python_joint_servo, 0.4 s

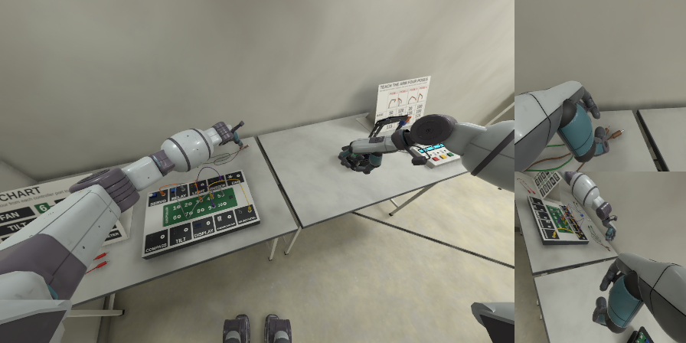R joints 78 81 -79 112 99 -46 -31, 564 -371 230, 0 -1 -100, 58 82 0, 5, tips 24 40 133, 27 77 136, 9 54 93. L joints 67 29 -70 71 24 -48 96, 907 110 74, 26 -42 -87, -86 -51 -1, 10, tips 24 -37 133, 26 -79 135, 9 -54 93. Torso joints 547. Base. Head 0 51. Camera 133 0 740, 63 0 -78, 0 -100 0
right.servo_j([1.353, 1.406, -1.380, 1.962, 1.735, -0.805, -0.547])
right.gripper.move(0.005)
right.move_thumb(0.024, 0.040, 0.133)
right.move_index(0.027, 0.077, 0.136)
right.move_middle(0.009, 0.054, 0.093)
left.servo_j([1.162, 0.498, -1.219, 1.244, 0.427, -0.840, 1.684])
left.gripper.move(0.010)
left.move_thumb(0.024, -0.037, 0.133)
left.move_index(0.026, -0.079, 0.135)
left.move_middle(0.009, -0.054, 0.093)
torso.move(0.547)
base.move(0.000, 0.000, 0.000)
head.move(0.000, 0.888)

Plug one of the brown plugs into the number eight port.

right.servo_j([1.354, 1.407, -1.379, 1.964, 1.734, -0.804, -0.545])
right.move_middle(0.009, 0.054, 0.092)
left.servo_j([1.199, 0.461, -1.257, 1.144, 0.546, -0.763, 1.505])
left.gripper.move(0.009)
left.move_thumb(0.024, -0.037, 0.134)
left.move_index(0.026, -0.079, 0.136)
left.move_middle(0.009, -0.055, 0.093)
head.move(-0.001, 0.885)
